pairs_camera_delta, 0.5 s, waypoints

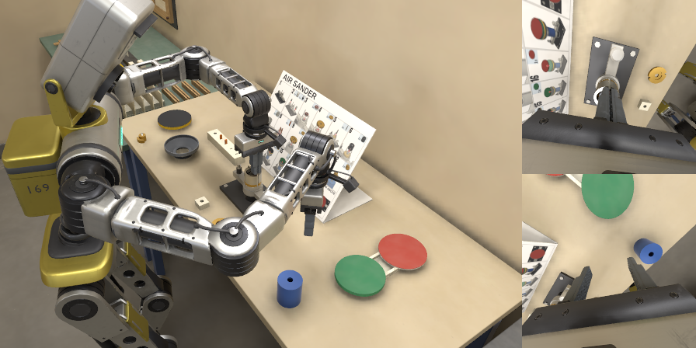R 115 109 1115, 0 79 62, -13 61 -78, 64. L -14 -15 1326, -1 79 62, -84 33 -44, 2. Base. Camera 934, 0 -79 -62

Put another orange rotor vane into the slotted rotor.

R: position x=+0 y=+0 z=+0 | L: position x=+0 y=+0 z=+0 rotation rx=+0.0 ry=+0.0 rz=-0.1 grip=+11 | base forward=+0 left=+0 turn_left=+0.0
